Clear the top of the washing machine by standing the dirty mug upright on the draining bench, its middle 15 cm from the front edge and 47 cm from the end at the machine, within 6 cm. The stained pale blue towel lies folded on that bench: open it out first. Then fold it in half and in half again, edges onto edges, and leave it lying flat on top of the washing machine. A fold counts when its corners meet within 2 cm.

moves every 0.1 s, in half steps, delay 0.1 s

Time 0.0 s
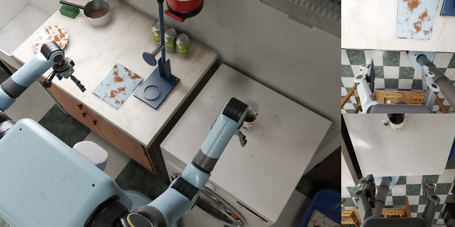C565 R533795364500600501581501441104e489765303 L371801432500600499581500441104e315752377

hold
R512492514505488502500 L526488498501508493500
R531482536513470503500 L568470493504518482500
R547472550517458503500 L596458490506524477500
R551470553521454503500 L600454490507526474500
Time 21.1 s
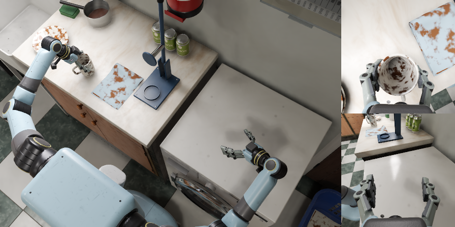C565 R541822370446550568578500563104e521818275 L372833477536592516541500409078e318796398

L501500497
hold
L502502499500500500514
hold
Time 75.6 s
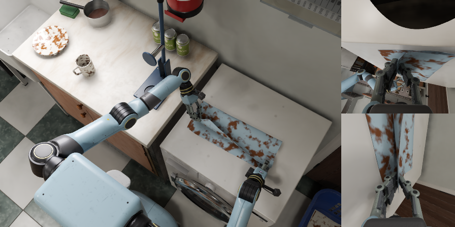C565 R578852352548558566534418547002e515840246 L507851406530572438576521561004e429801391

hold
hold
hold
hold
hold
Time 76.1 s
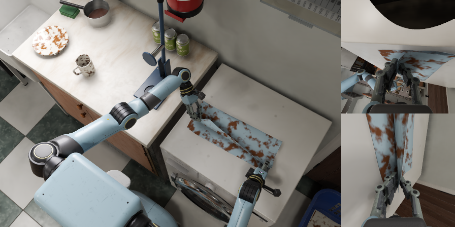C565 R578852352548558566534418547002e515840246 L507851406530572438576521561004e429801391

hold
R500498500500500500510 L497498499500500500507
R500498500500500500514 L497498499500500500519
L499498498
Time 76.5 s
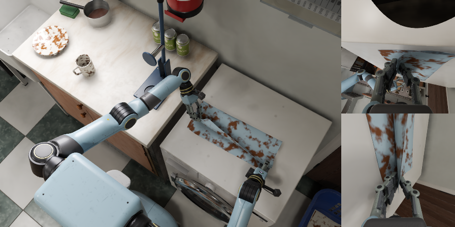C565 R578852352548558566534418547002e515840246 L507851406530572438576521561008e429801391

R496496497500500500510 L499496498502498499506
R490494489 L487494493499494498500
R483494479 L474492484494492496500
R480492474 L468490480490490494500
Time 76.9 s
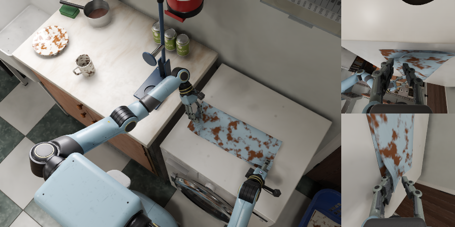C565 R577851351548558566534419547019e515839244 L506851406532572439575520563024e428808388

R480490474502500499507 L466486481487490493500
R484486477 L465480484486488489500
R486480480500500500506 L462470487484488486503
R486474485497500504500 L460460491485488483503
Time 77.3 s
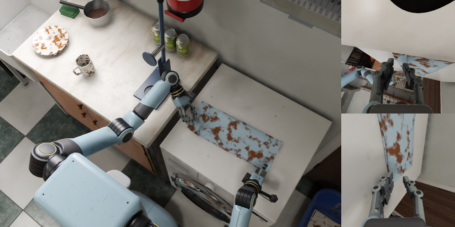C565 R574849345549557566534418546026e517833235 L499847402541565437570521568024e421824383

R487470493497502508500 L459452498489488483510
R493462508496504515500 L459440507496488484500
R498458519495508521500 L459426516503488483514
R499456530492510529500 L461418524505488484500
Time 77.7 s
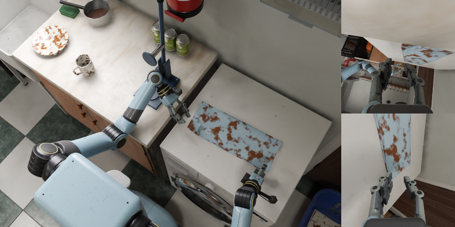C565 R571843344546561564540421547031e522828234 L490837402555556438566517573034e412834381

R498454537492510533500 L461412529507490483512
R498452541492510533500 L460408531505496484500
R499454538491510531500 L462412530504498485500
R499470525495506521500 L476444519
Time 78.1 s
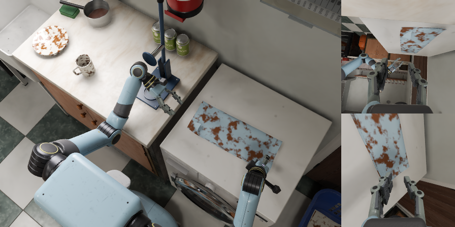C565 R571833351535574557560435548031e526833256 L481819408566551445561506579052e405834387

hold
L501496497499502498500
hold
hold
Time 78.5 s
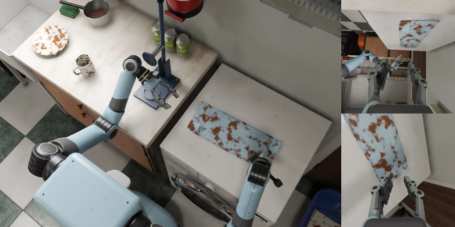C565 R571829354529579555567443547031e527832266 L479812410568549446561502579052e402832391

hold
hold
R472508525496508513496 L480492501513500494500
R446518554494514528491 L462484501525498488500
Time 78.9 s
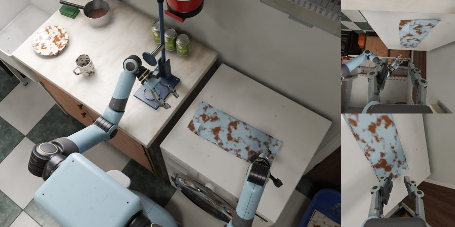C565 R571829354529579555567442547031e527832265 L479812411568549445562502579052e402832392

R435520566494516532500 L454482503531498487500
R436520563492518533496 L455482500533500490500
R436520561493518535500 L458482496534500492500
R436520563495516536495 L456482502537500493500
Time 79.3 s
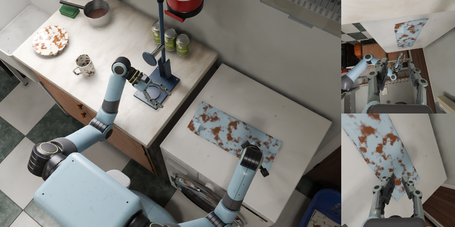C565 R559833367516586548583462541018e518837289 L470808411573553458560480577052e395835392

R437520563495514536500 L456482502537498493500
R437518563496514538497 L457480499535498494500
R438518560496516538500 L457480499535500494500
R438518560495516536500 L458480501537500493500
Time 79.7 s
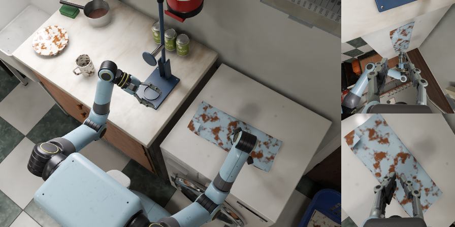C565 R545838381497590544594488532009e510836305 L460804411577559474557456569052e387837394

R437518563495514534500 L458480501536500491500
R437518563494516532491 L455480500535500494500
R440522554493516530500 L455480500535498494500
R444524544492512524500 L458480501536498491500
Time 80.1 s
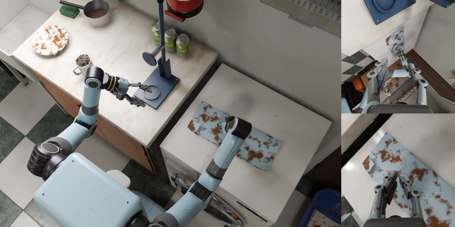C565 R532842395478589541597515520003e503833316 L451800412580559491554435554052e375837398

R448534526492506515500 L458480501536500491500
R454538512490502507500 L460480500533500495500
R460532500490502503500 L475488499521500496500
R464520495495500503500
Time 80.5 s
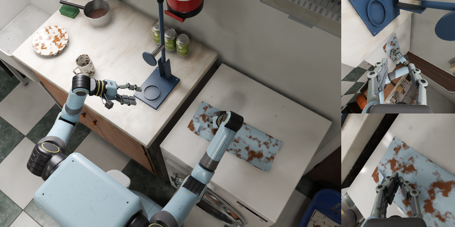C565 R520849402469588536595529513000e497833322 L442796412583555508549420535052e355833402

R466510495500498504500
R469504495503498510500
R469500495504498513500 L499498498
R470498495507498514500
